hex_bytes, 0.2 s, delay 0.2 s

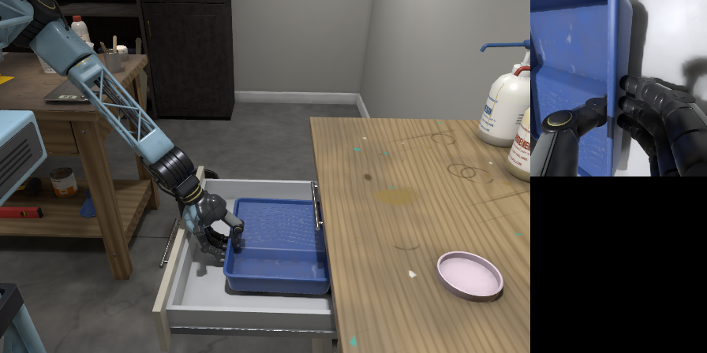R -90 772 852, 48 88 -2, -88 48 3, 0, tips 0 -14 175, 30 9 177, 0 9 177, -30 9 177. Camera 1443, 0 54 84, 100 -1 0

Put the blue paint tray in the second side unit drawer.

806809813800800800FFF800800800800800800800800800800800800
